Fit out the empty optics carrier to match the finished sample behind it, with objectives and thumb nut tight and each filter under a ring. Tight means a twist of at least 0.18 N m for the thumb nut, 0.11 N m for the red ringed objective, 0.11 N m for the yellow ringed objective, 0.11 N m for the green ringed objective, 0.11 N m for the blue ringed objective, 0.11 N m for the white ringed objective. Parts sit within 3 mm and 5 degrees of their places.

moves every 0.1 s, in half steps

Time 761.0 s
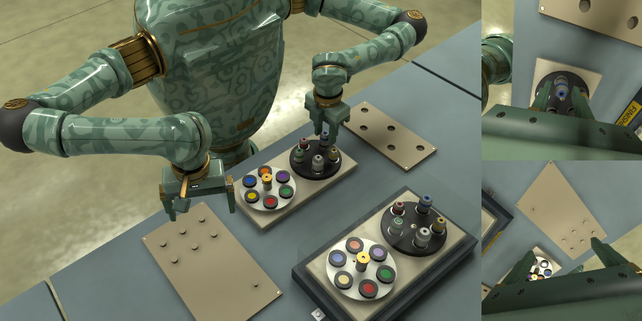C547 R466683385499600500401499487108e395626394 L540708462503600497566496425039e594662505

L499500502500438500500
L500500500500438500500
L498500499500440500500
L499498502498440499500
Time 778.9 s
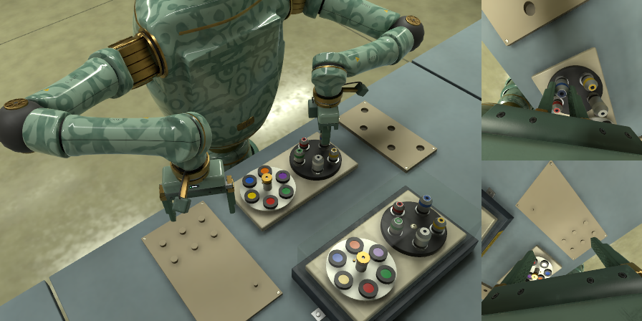C547 R466683385499600500401499487108e395626394 L541708460500600496493496400025e593667506

hold
hold
hold
L500500500500500500514
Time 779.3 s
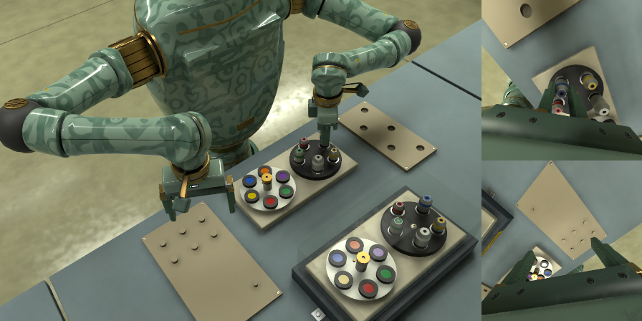C547 R466683385499600500401499487108e395626394 L541708460500600496492496400025e592670506

hold
hold
hold
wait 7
L499498502500490500500
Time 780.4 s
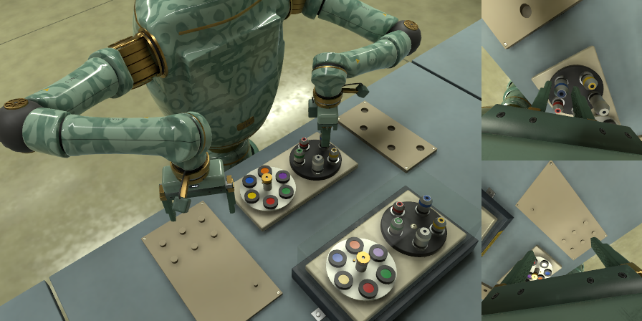C547 R466683385499600500401499487108e395626394 L541708460500600496492496400039e592670506

L499498502500466500500
L500500500500448500500
L500498500500440500500
L499498502500438500500
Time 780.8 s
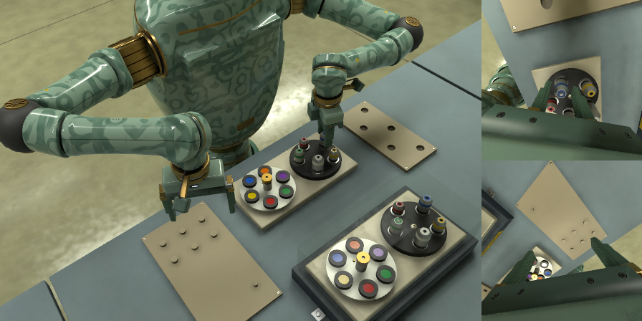C547 R466683385499600500401499487108e395626394 L540708461501600497525497403039e592667505

L501498503498438499500
L501500503498440499500
L500500500500440500500
L498498499499438502500
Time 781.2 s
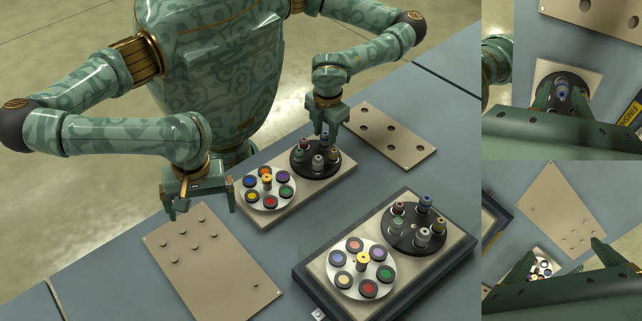C547 R466683385499600500401499487108e395626394 L540708462503600497566496425039e593663505

L499498502500438500500
L499498502500440500500
L500500500500440500500
L500500500498440499500
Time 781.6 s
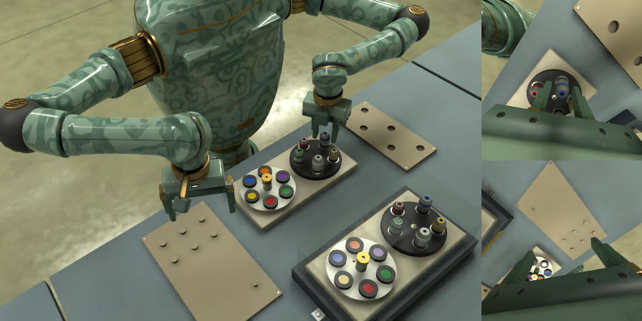C547 R466683385499600500401499487108e395626394 L538708462504600499593496463039e594659505

L500498500498438499500
L499498502500438500500
L499500502500440500500
L500500500500440500500
